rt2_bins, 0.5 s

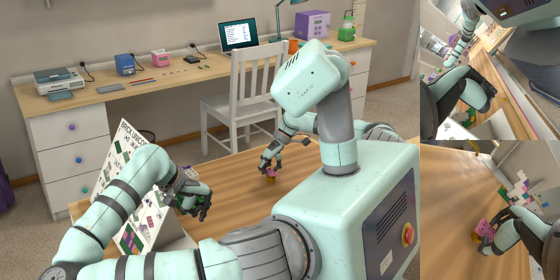R 496 -395 42, 0 2 -100, 36 93 2, 16, tips 14 18 91, 15 58 92, 5 37 56. L 349 99 212, -1 -3 -100, 26 97 -3, 0, tips 18 -37 67, 15 -40 105, 5 -37 63. Base. Camera -204 643 797, 61 -65 -45, -74 -67 -4

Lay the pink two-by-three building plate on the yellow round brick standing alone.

0 128 127 124 128 127 127 251 128 136 125 129 121 124 128 128 128 128 128 128 128 128 128 255 128 128 128 128 128 128 128 128 128 128 128 128
